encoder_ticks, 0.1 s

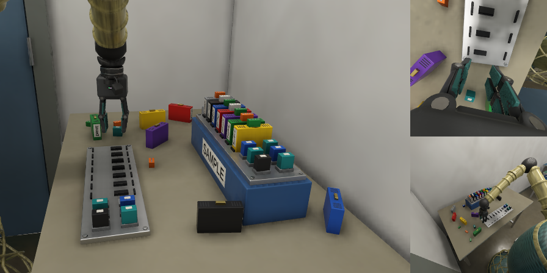R joints 123 19 60 123 -71 -60 7, 534 56 78, 0 -1 -100, -99 12 0, 42. Torso joints 555. Base. Camera 542 -950 435, 24 90 -37, 97 -24 5
3445,2268,2732,3447,1246,1360,2125,42,555,0,0,2048

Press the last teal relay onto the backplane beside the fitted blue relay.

3430,2207,2752,3397,1262,1366,2150,42,555,0,0,2048
